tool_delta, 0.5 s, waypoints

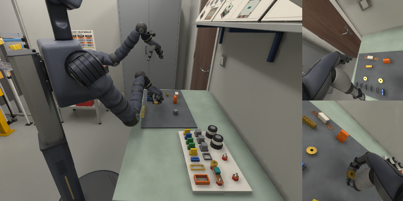R 36 507 972, 0 100 -1, 100 0 2, 20, tips 16 29 124, 24 63 126, 6 65 125, -10 43 56, -22 42 50. L 32 232 1122, 0 100 0, -81 0 -59, 96, tips 15 12 123, 21 -106 124, 4 -106 125, -13 -107 122, -28 -104 102. Base. Camera 572, 0 45 89, 100 0 0

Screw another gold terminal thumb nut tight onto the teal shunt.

R350604485501500501486t500512497i499494498m500495498r500500500l501499500 L500500500 B500500500
